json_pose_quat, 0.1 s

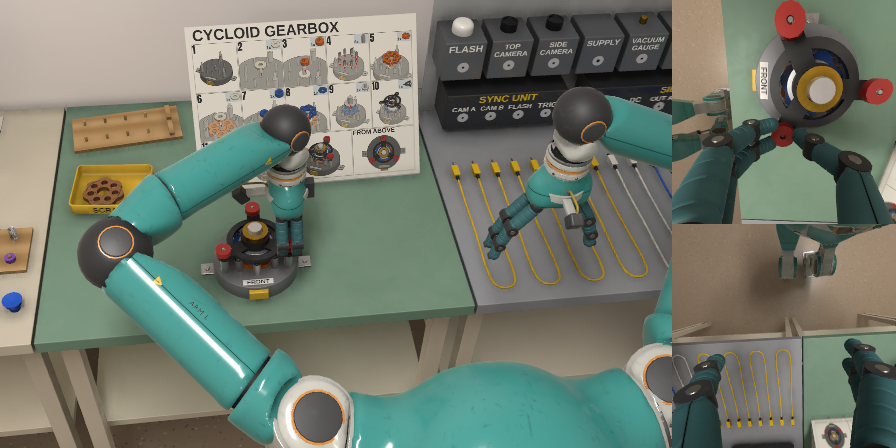R 346 -136 205, 0 0 -100, 0 100 0, 126, tips 0 -75 146, 12 74 147, -12 74 147. L 488 224 91, 0 -1 -100, 100 1 0, 15, tips 0 17 145, 12 -14 146, -12 -15 146. Base. Camera -420 301 1081, 68 -12 -72, -13 -99 4
{"right": {"position": [0.346, -0.136, 0.205], "rotation": [0.000, 0.000, 1.000, 0.000], "gripper": 0.126, "thumb": [0.000, -0.075, 0.146], "index": [0.012, 0.074, 0.147], "middle": [-0.012, 0.074, 0.147]}, "left": {"position": [0.488, 0.224, 0.091], "rotation": [0.004, 0.703, 0.711, -0.002], "gripper": 0.015, "thumb": [0.000, 0.017, 0.145], "index": [0.012, -0.014, 0.146], "middle": [-0.012, -0.015, 0.146]}, "base": [0.000, 0.000, 0.000]}

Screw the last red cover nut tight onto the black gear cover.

{"left": {"position": [0.489, 0.223, 0.091], "rotation": [0.002, 0.854, 0.520, 0.002], "gripper": 0.000, "thumb": [0.000, -0.007, 0.133], "index": [0.012, 0.003, 0.139], "middle": [-0.012, 0.006, 0.137]}}
